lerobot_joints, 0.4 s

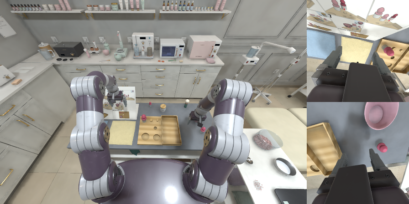R joints 19 29 21 104 4 24 -20, 427 -305 114, 5 1 -100, -5 -100 -2, 69. L joints 9 40 4 83 0 53 -9, 530 264 204, 0 0 -100, 0 -100 0, 94. Torso joints 789. Base. Head 0 48. Camera 22 0 803, 67 0 -75, 0 -100 0
{"right_j1.pos": 18.7, "right_j2.pos": 29.3, "right_j3.pos": 20.8, "right_j4.pos": 103.7, "right_j5.pos": 4.4, "right_j6.pos": 23.7, "right_j7.pos": -19.7, "right_grip.pos": 73, "left_j1.pos": 9.2, "left_j2.pos": 39.9, "left_j3.pos": 4.0, "left_j4.pos": 83.2, "left_j5.pos": 0.1, "left_j6.pos": 52.9, "left_j7.pos": -9.3, "left_grip.pos": 100, "t1.pos": 788.7, "forward.pos": 0.0, "left.pos": 0.0, "turn_left.pos": 0.0, "pan.pos": 0.1, "tilt.pos": 48.1}

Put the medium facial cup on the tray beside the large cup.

{"right_j1.pos": 30.0, "right_j2.pos": 34.8, "right_j3.pos": 19.1, "right_j4.pos": 96.8, "right_j5.pos": 0.1, "right_j6.pos": 28.6, "right_j7.pos": -20.5, "right_grip.pos": 73, "left_j1.pos": 9.2, "left_j2.pos": 39.9, "left_j3.pos": 4.0, "left_j4.pos": 83.2, "left_j5.pos": 0.0, "left_j6.pos": 52.9, "left_j7.pos": -9.3, "left_grip.pos": 100, "t1.pos": 788.7, "forward.pos": 0.0, "left.pos": 0.0, "turn_left.pos": 0.0, "pan.pos": 0.1, "tilt.pos": 48.1}
